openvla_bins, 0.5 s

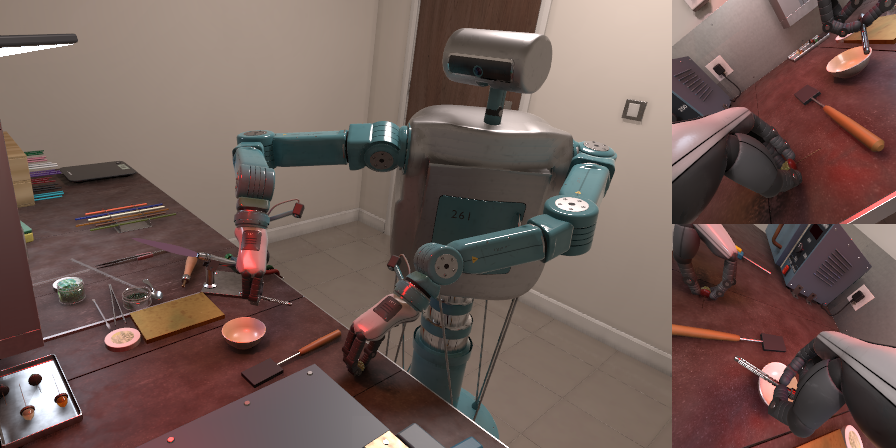R -150 144 920, -5 90 42, -1 42 -91, 0, tips 18 37 107, 19 53 108, 7 44 63. L 40 242 858, -26 88 41, 72 -10 69, 12, tips 15 -32 124, 21 -60 125, 4 -58 125. Camera 569, 7 -92 -39

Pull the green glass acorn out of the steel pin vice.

91 125 131 119 195 156 2 127 128 128 128 128 128 128 128 128 128 128 128 128 128 128 0 127 127 128 128 128 128 128 128 128
